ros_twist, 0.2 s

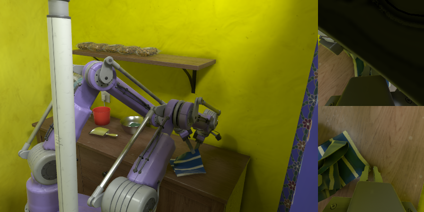R 656 -70 818, -5 27 -96, 99 17 0, 14. L 564 -98 893, 33 -33 -88, -71 -70 0, 3. Camera -427 -512 1508, 80 50 -34, 53 -85 2

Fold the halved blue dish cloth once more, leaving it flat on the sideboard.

right_twist: {linear: {x: 0.017, y: 0.013, z: -0.004}, angular: {x: 0.00, y: 0.00, z: 0.00}}
right_gripper: {position: 0.014}
left_twist: {linear: {x: 0.038, y: 0.016, z: -0.027}, angular: {x: 0.04, y: 0.02, z: -0.01}}
left_gripper: {position: 0.004}
